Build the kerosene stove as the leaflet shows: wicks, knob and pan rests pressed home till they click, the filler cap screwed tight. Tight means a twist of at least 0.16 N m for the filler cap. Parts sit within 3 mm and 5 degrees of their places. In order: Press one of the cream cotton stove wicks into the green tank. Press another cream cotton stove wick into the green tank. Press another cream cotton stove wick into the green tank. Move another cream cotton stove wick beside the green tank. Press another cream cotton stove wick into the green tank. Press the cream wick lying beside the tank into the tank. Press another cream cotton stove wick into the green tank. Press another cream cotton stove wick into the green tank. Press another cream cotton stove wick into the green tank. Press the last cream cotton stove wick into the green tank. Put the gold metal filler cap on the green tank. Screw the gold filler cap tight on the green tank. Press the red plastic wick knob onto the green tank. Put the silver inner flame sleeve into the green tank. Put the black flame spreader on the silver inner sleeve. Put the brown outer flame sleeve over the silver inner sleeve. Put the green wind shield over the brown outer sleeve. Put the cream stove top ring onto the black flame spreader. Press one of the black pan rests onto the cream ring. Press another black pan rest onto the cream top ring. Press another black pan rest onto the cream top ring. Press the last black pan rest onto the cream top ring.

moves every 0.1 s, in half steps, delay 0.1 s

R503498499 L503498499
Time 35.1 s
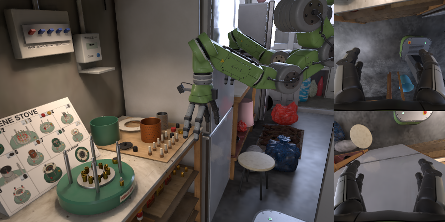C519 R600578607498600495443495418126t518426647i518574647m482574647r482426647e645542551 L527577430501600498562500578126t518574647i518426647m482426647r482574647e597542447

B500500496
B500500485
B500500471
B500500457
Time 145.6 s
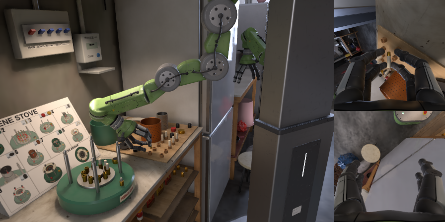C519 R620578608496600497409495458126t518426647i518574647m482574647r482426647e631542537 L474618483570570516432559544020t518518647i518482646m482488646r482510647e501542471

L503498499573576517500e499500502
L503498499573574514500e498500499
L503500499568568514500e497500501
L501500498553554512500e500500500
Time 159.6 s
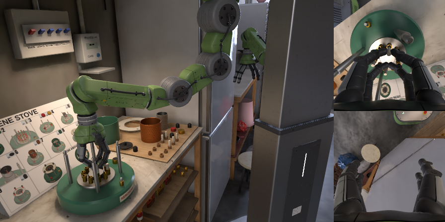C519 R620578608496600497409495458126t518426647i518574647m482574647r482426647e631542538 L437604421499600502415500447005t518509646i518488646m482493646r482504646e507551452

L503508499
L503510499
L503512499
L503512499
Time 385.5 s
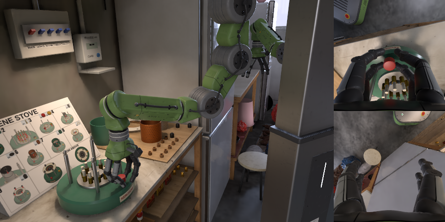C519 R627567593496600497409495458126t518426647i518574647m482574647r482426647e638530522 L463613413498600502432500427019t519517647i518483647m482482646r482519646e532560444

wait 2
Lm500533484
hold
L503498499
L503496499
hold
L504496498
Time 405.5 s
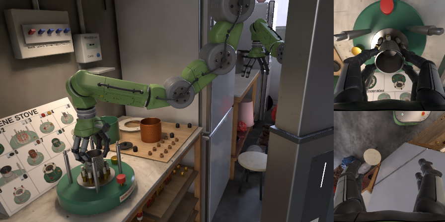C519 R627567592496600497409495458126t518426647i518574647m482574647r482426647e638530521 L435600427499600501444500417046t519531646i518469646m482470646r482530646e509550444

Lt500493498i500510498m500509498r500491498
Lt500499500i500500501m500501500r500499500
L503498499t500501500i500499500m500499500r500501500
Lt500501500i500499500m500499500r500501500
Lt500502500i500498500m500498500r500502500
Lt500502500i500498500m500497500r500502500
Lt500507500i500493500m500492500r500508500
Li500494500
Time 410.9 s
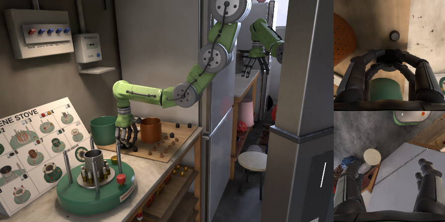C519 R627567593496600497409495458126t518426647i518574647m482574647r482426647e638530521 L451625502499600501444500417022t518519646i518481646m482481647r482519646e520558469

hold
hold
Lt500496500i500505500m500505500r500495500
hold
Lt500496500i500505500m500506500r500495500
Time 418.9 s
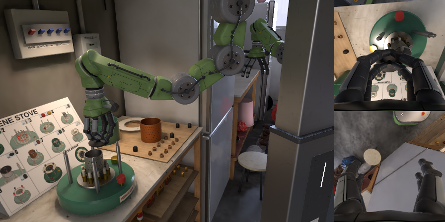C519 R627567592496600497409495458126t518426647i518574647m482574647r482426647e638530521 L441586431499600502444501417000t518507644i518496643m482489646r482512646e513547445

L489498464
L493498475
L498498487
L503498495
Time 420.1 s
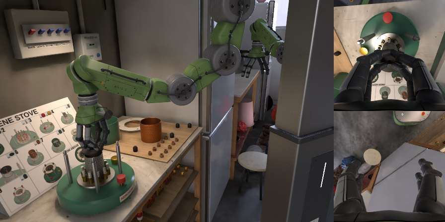C519 R627567592496600497409495458126t518426647i518574647m482574647r482426647e638530521 L439589425499600501444501417000t518507644i518496643m482489646r482512646e511547443

L503502499
hold
hold
hold
L503502499
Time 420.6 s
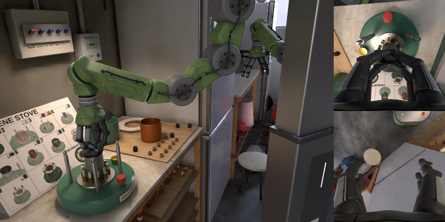C519 R627567592496600497409495458126t518426647i518574647m482574647r482426647e638530521 L439590425499600501444501417000t518507644i518496643m482489646r482512646e511547443

L503506499
L503504499
hold
hold
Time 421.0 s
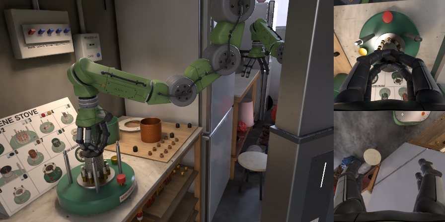C519 R627567592496600497409495458126t518426647i518574647m482574647r482426647e638530521 L439591425499600502444501417000t518507644i518496643m482489646r482512646e511548443

L503502499
L503504499
hold
L501500498
hold
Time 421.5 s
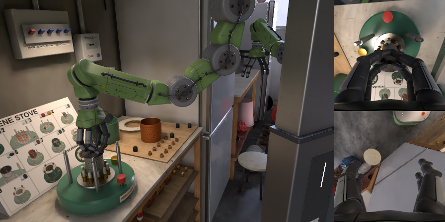C519 R627567592496600497409495458126t518426647i518574647m482574647r482426647e638530521 L439592425499600501444501417000t518507644i518496643m482489646r482512646e511548443

hold
L503498499
L503500499
L503502499
hold
Lr500472485
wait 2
L503498499
hold
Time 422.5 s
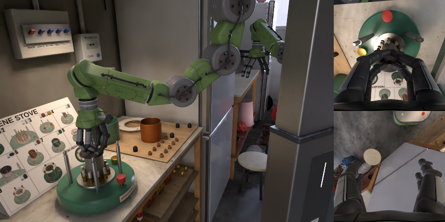C519 R627567592496600497409495458126t518426647i518574647m482574647r482426647e638530522 L439592425499600502444500417000t518507644i518496643m482489646r482512646e511548443

hold
Lt500490494i500516491m500525486r500475487
Lt500500499i500503498m500511494r500488494
Lt500511502i500487503m500495500r500504500
Lt500514503i500482504m500489501r500510501
Lm500488501r500510501
Lm500490501r500508501
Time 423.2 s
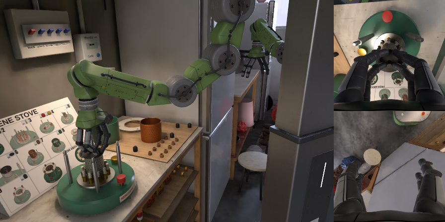C519 R627567592496600497409495458126t518426647i518574647m482574647r482426647e638530521 L439592425499600502444500417019t518519646i518484646m482483646r482518646e511548443

Lm500493500r500505500
hold
Li500499500
hold
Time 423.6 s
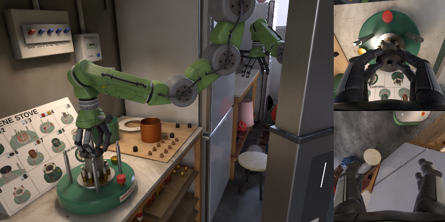C519 R627567592496600497409495458126t518426647i518574647m482574647r482426647e638530521 L439592425499600502444501417027t518522647i518478647m482475647r482524646e511548443

Lm500500501
hold
Lm500501501r500499501
L504492498m500501500r500498500
L504482498m500502500
L503470499
L503464499
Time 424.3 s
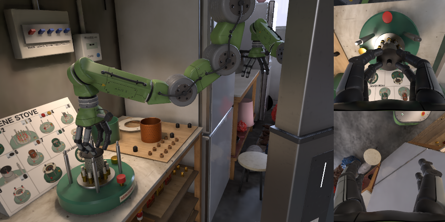C519 R627567592496600497409495458126t518426647i518574647m482574647r482426647e638530521 L439590425499600502444501417028t518522647i518478647m482476647r482523647e511548443

L503470499m500501500
hold
L503496499
hold
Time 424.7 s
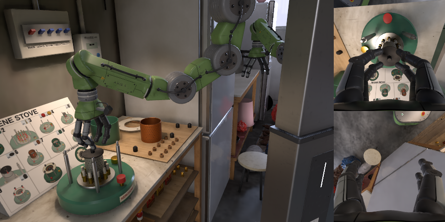C519 R627567592496600497409495458126t518426647i518574647m482574647r482426647e638530521 L439585425499600501444500417028t518522647i518478647m482478647r482522646e510545443

hold
L509496517t500505500i500495500m500495500r500505500
L513494537t500511500i500489500m500490500r500510500
L520494558t500515500i500485500m500485500r500515500
L524496576500498500500t500517500i500483500m500483500r500517500
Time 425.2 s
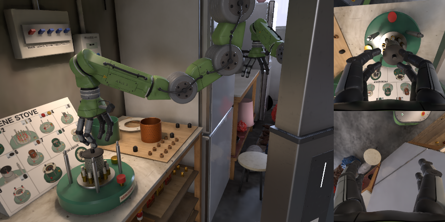C519 R627567592496600497409495458126t518426647i518574647m482574647r482426647e638530521 L441585433498600501444500417048t518532647i518469647m482469647r482531647e513546446

L521498588t500517500i500482500m500482500r500518500
L519500596501496498500t500517500i500481500m500482500r500518500
L516504597501494498500t501517500i500482500m500482500r500518500
L514508596502494501500t501516499i500482499m500482499r500518499
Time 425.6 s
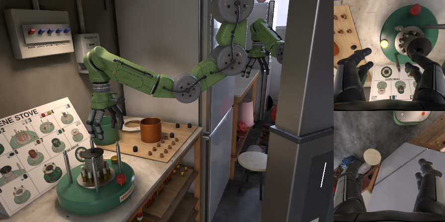C519 R627567593496600497409495458126t518426647i518574647m482574647r482426647e638530521 L445585453499600501447500415093t518555647i518446647m482446648r482554647e517548453

L516510597502496501500t500512499i500487499m500487499r500513499
L519510596503496499500t500508499
L525508593503496499500t500504500r500503500
L533508591t500501500
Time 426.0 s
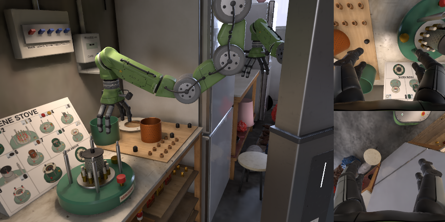C519 R627567592496600497409495458126t518426647i518574647m482574647r482426647e638530521 L449587474499600501450500414118t519568646i518433646m482434647r482567646e519551460

L543510587
L548514585t500499500
L549514583
L549514583
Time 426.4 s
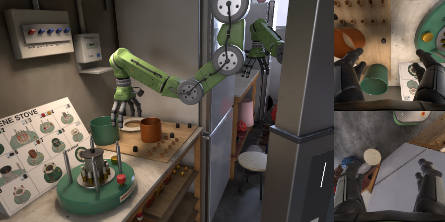C519 R627567593496600497409495458126t518426647i518574647m482574647r482426647e638530521 L458590493498600501450500413118t519567646i518433646m482434647r482567646e525554465

L550514586
L548514585
L549516583
L549516583
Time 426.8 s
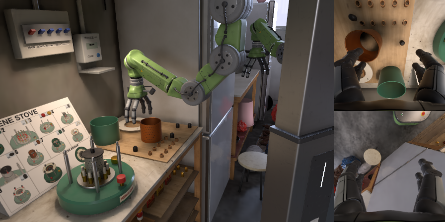C519 R627567593496600497409495458126t518426647i518574647m482574647r482426647e638530521 L469594511498600501450500413118t519567646i518433646m482434647r482567646e528557471

L543518570
L534520557
L525520537
L517520519
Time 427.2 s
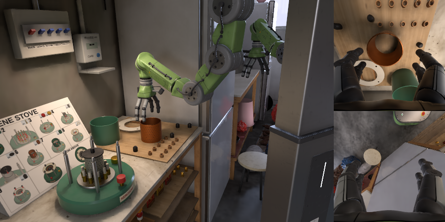C519 R627567593496600497409495458126t518426647i518574647m482574647r482426647e638530521 L476599524498600501450500413118t519567646i518433646m482434647r482567646e530558475

L508512507
hold
L501498498500500500500
hold
hold
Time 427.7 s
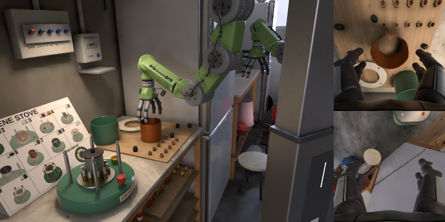C519 R627567592496600497409495458126t518426647i518574647m482574647r482426647e638530521 L477600525498600501450500413118t519567646i518433646m482434647r482567646e530559475

L500514496t500497500i500503500m500502500r500497500
L500528496t500494501i500509502m500508502r500491502
L499536497t500498500i500502500m500502500r500498500
L499536497t500495501i500508501m500508501r500491501
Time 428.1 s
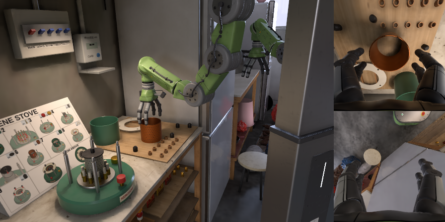C519 R627567593496600497409495458126t518426647i518574647m482574647r482426647e638530521 L477604525499600501450500413109t519563647i518438647m482438648r482562647e531560474

L499532497t500489502i500518502m500518502r500482502
L501524498t500502499i500497499m500497499r500503499
L502514497t500506499i500491499
L502510497t500507498i500490498m500489497r500510498
